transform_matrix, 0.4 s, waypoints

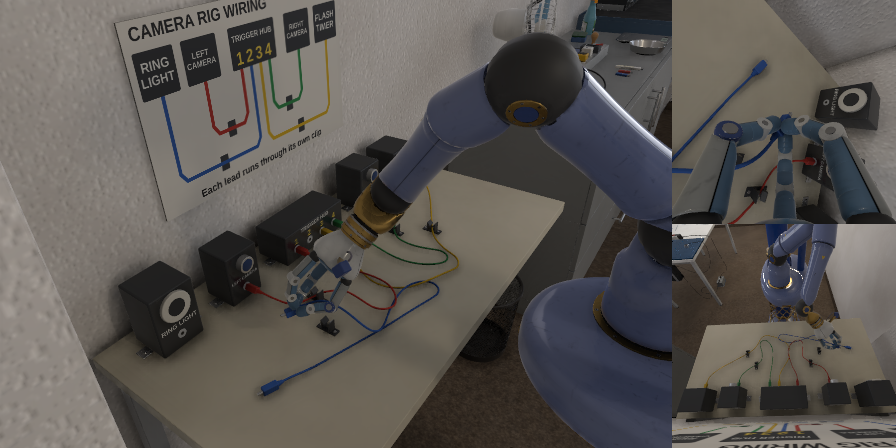R 542 265 880, 36 63 -69, 92 -12 37, 5, tips 0 -12 144, 5 2 141, -11 8 145. Base. Camera 72 730 1456, 53 -66 -54, -80 -60 -5
matrix: -0.150 0.922 0.358 0.542 0.764 -0.122 0.633 0.265 0.627 0.368 -0.686 0.880; gripper: 0.005; thumb: 0.000 -0.012 0.144; index: 0.005 0.002 0.141; middle: -0.011 0.008 0.145
base: 0.000 0.000 0.000

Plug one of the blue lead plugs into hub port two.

matrix: 0.117 0.801 0.587 0.544 0.745 -0.462 0.482 0.171 0.657 0.381 -0.651 0.883; gripper: 0.000; thumb: 0.000 -0.001 0.138; index: 0.001 0.000 0.139; middle: 0.001 -0.005 0.136
